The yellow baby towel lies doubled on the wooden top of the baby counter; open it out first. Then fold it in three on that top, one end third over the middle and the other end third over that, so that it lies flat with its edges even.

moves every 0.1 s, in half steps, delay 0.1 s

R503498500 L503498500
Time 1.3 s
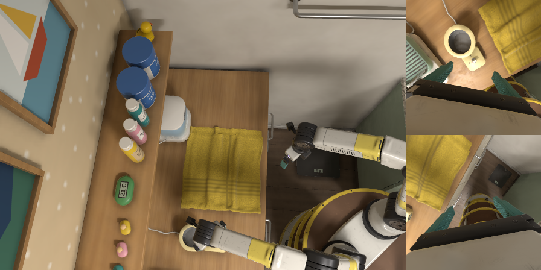C571 R563857342500600500577500564110e642766309 L477862262500600500577500564110e558771235

R501500501500498500500 L502498507
R497502503501496501495 L499500516501498501495
R493506507503492503500 L495500534504494504500
R486508512504486504489 L491500550506490506494
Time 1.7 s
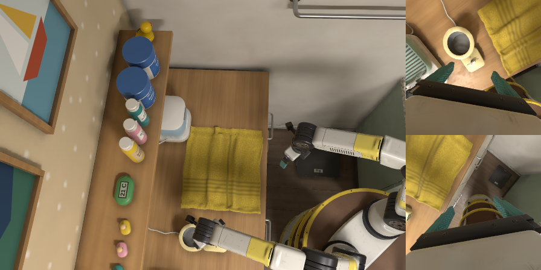C571 R562858342500600500575500566110e641766309 L476862265500600501576500565105e557772236

R482512516507480507500 L489500564507488507500
R481514517507478507496 L487500577509486508496
R479516519506478508500 L485500582510486510500
R476518522506478508495 L486504584509486511495
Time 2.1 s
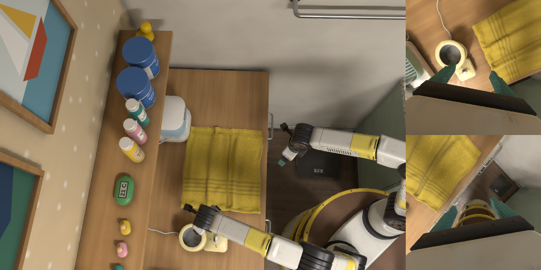C571 R557861346495600504564500576095e640767311 L472862280494600506569500572095e555773240

R476520522506478508500 L489504584507486510500
R475520520506478508495 L487502582509486511495
R476522519506480508500 L486502584509486511500
R476524519504480507495 L489500584509486511495
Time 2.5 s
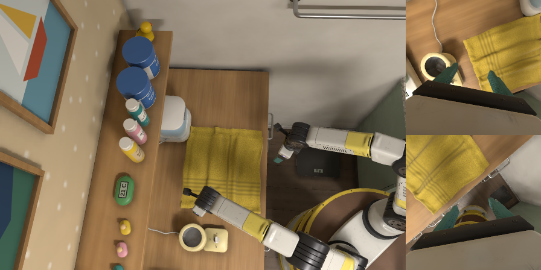C571 R551866351488599507551500586085e637768313 L468864299485598511560500580085e553775246

R478524520504480507500 L489500584507488510500
R479526522502482507496 L489502584507488510496
R479526522502484507500 L492506584507486510500
R478530523503484506496 L493506582507486513496
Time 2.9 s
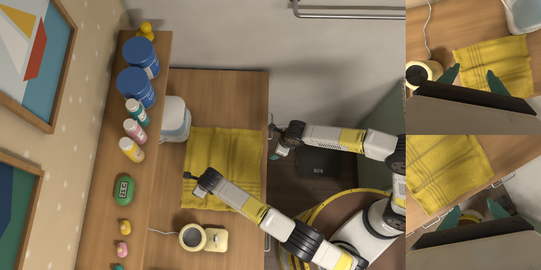C571 R546872355482598507538500593076e633771317 L465864318477596514552500585076e550779255

R479530522501484504500 L496510579507488513500
R482532522501486504496 L496516576506490511496
R479532522501488504500 L494524575504488510500
R479532519501488504497 L493532574504488510497
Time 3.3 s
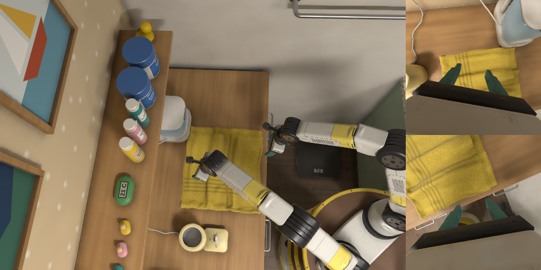C571 R541879360479598506527500596068e629774323 L463868335468594515544500590068e549783266

R482534519500488503500 L494538572506490511500
R485534519500488503497 L496542568506490511497
R485534519501490504500 L498546565504490510500
R483534517501490504500 L497548561503492508500
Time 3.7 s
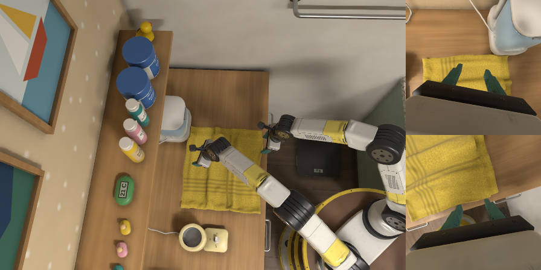C571 R536887365476597504518500598062e624780329 L461877351460591515536500593062e548790279

R486536517501492501500 L498552559503492508500
R488536519501492501495 L501556559503492508495
R489536517500492503500 L503558558503492508500
R490536519500494503500 L501558557503492508500
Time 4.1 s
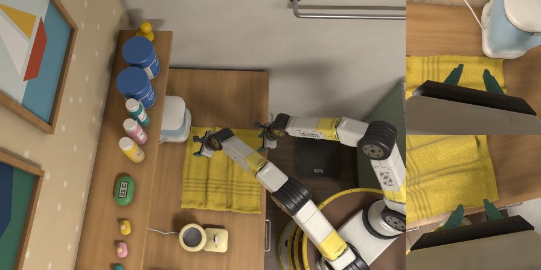C571 R532895369475597503511500599057e620785334 L460890365454588514530500595057e548800292

R490534516500496500500 L501554551503494508500
R489532512500496500500 L501548542503496506500
R492524509 L503538531503496506500
R496514504501498501503 L503526517501496504503
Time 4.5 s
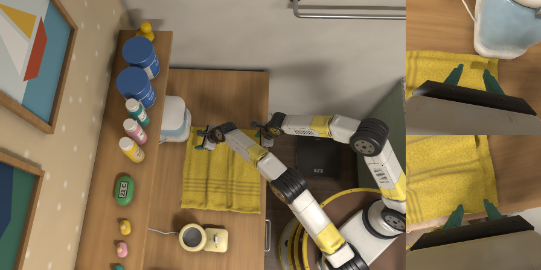C571 R530903372474597501507501600057e616791339 L460902376450586513525500597057e549813303

R499506501 L504512510
hold
L501498499500500500497
R501498499500500500503
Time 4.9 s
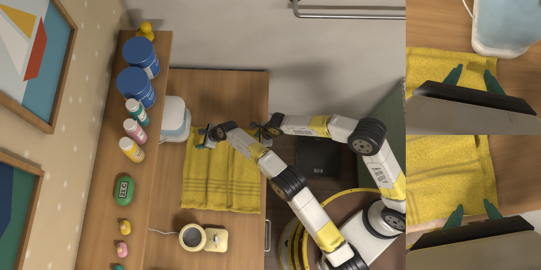C571 R529905373474597502507500600058e615792340 L460904378449585513524500597060e550817306

R501498499500500500495
hold
hold
hold
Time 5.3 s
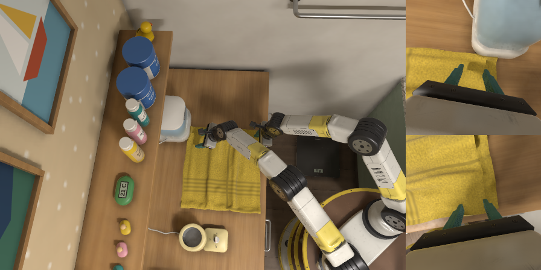C571 R529905373474597502507500600055e615792340 L460904378449585512524500597055e550817306

hold
hold
hold
R503498497 L503498497
L504496496
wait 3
R504500499
R504504496
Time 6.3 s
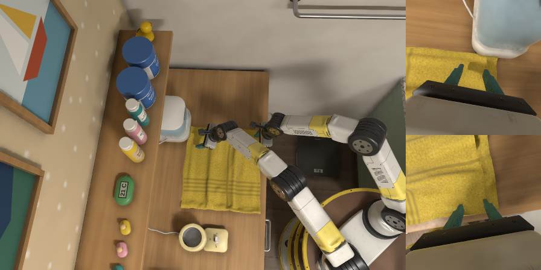C571 R529905373474597502507500600055e615792340 L460904378449585512524500597055e550816306

R504506496
R503508497
R503508497
R504508496
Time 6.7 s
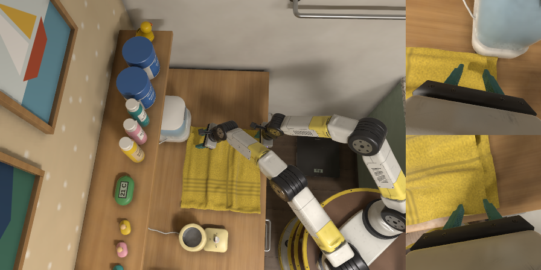C571 R530906372474597502507500600055e615792340 L460904378449585512524500597055e550816306

R506506497
R504506499
R503506500
R501504499
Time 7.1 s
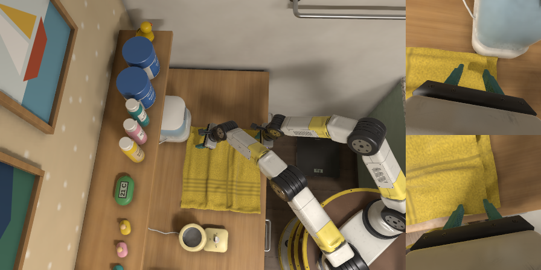C571 R530908372474597502507500600055e615793340 L460904378449585512524500597055e550816306

R501502499
R501502499
R501502499
R501502499
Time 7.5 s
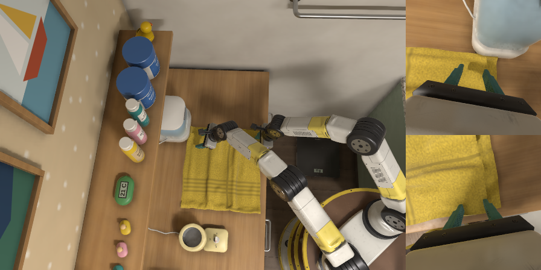C571 R530909372474597502507500600055e615793340 L460904378449585512524500597055e550816306

R501502499
R501502499
R501502499
R501502499
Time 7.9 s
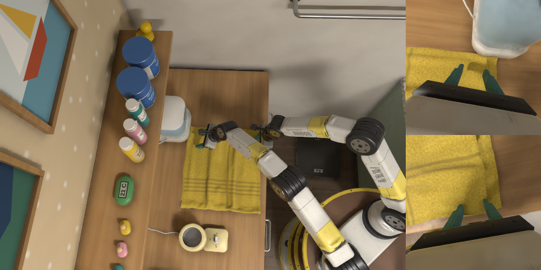C571 R530910372474597502507500600055e614794341 L460904378449585512524500597055e550816306

R501502499
R501502499
R501502499
R501502499
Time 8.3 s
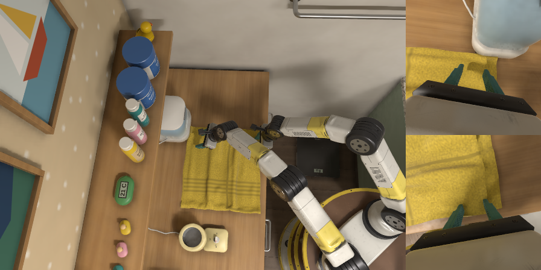C571 R530911372474597502507500600055e614794341 L460904378449585512524500597055e550816306

R503502500
R501498499
R501498499
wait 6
R501500499
hold
hold
R501502499
R501502499500500500495
R501500499
R501500499500500500493
hold
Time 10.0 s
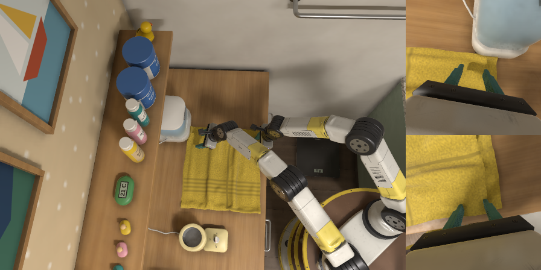C571 R530911372474597502507500600055e614794341 L460904378449585512524500597055e550816306

hold
R501502499
R501502499500500500496
R501500499
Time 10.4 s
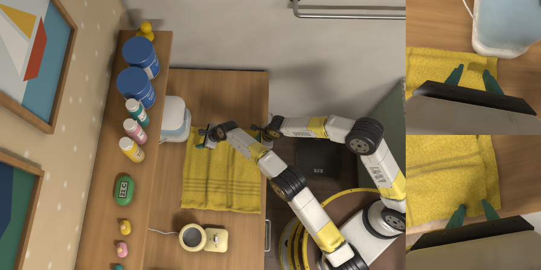C571 R530911372474597502507500600044e614794341 L460904378449585512524500597055e550816306

hold
hold
hold
hold
hold
hold
hold
R501502499
hold
R501500499
hold
hold
hold
hold
hold
hold
hold
hold
hold
hold
hold
hold
hold
hold
hold
hold
R501502499
hold
R501500499
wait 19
R501502499500500500492
hold
R503500497
hold
hold
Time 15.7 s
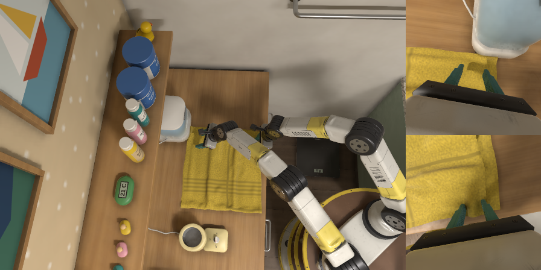C571 R530911372474597502507500600043e614794341 L460904378449585512524500597055e550816306

hold
R501500499500500500497
R501502499500500500496
hold
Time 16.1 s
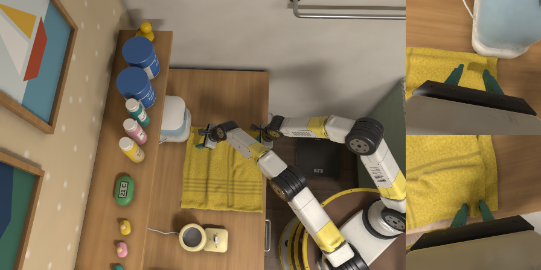C571 R530911372474597502507500600033e614794341 L460904378449585512524500597055e550816306

R501500499
R501500499500500500495
hold
R501500499500500500494
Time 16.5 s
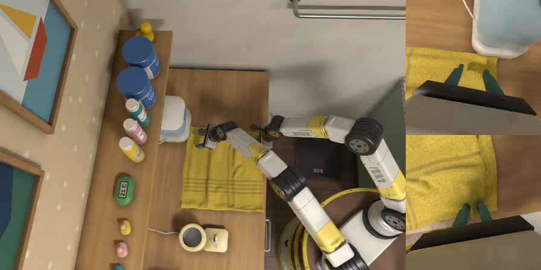C571 R530911372475597502507500600028e614794341 L460904378449585512524500597055e550816306

hold
R501500499501500501495
hold
R503502500500500500497
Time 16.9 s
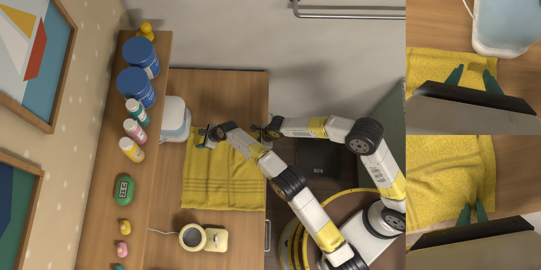C571 R530911372474597502507500600017e614794341 L460904378449585512524500597055e550816306

R503500500500500500492
R501500499500500500497
hold
hold
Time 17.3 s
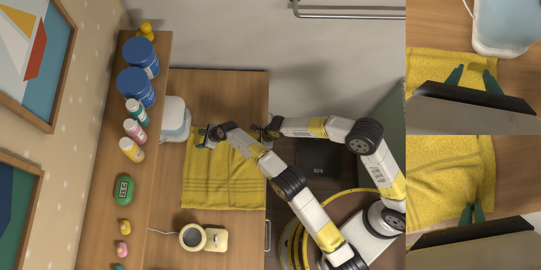C571 R530911372474597502507500600009e614794341 L460904378449585512524500597055e550816306

R501500499500500500496
hold
R501502499500500500496
hold
R501500499
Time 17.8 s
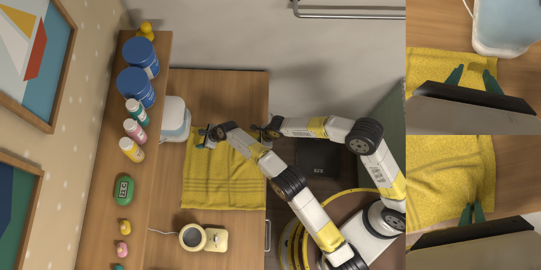C571 R530911372474597502507500600008e614794341 L460904378449585512524500597055e550816306

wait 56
R503500500500500500522
hold
R501500499
hold
hold
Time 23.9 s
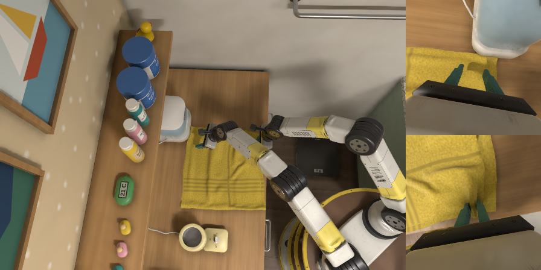C571 R530911372475597502507500600030e614794341 L460904378449585512524500597055e550816306

hold
R501500499500500500525
hold
hold
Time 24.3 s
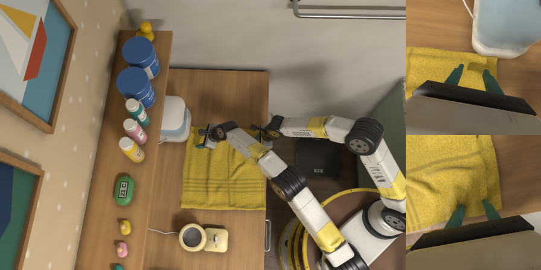C571 R530911372475597502507500600055e614794341 L460904378449585512524500597055e550816306

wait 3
R501494499500502500500 L501498499500502500500
R501488499500504500500 L503496500501504501503
R500476500500506500500 L504492501500508503500
R500470503500510497500 L507488504500512503497
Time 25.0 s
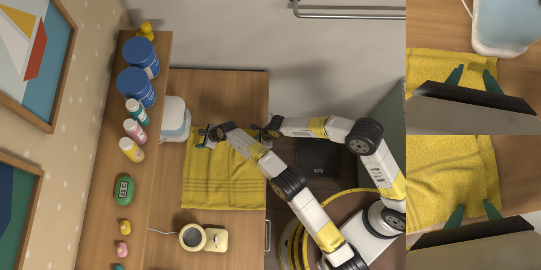C571 R530910372475597502508500600055e614794340 L460904378449585513525500597055e550816305

R499474504500516497500 L507492507501518504500
R496482504500524497500 L503496508501522504500
R499488507500528497500 L503496508503524503500
R500492506500528497500 L502496507503522503500
